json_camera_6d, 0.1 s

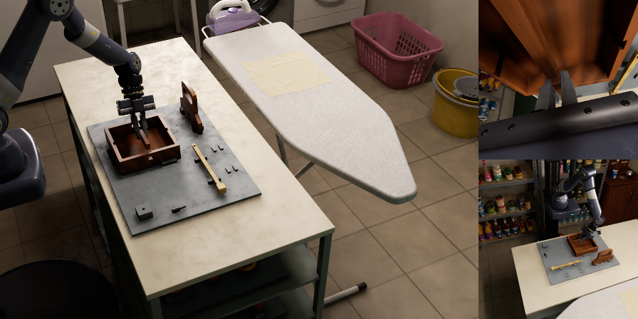R -306 -77 1832, 18 97 15, 91 -22 35, 11. Base. Camera 1198, -2 -77 -64
{"arm": {"position": [-0.306, -0.077, 1.832], "rotation": [-0.373, -0.077, 0.924, 0.910, -0.223, 0.349], "gripper": 0.011}, "base": [0.000, 0.000, 0.000]}

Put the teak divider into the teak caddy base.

{"arm": {"position": [-0.306, -0.072, 1.833], "rotation": [-0.374, -0.077, 0.924, 0.910, -0.222, 0.350], "gripper": 0.000}, "base": [0.000, 0.000, 0.000]}
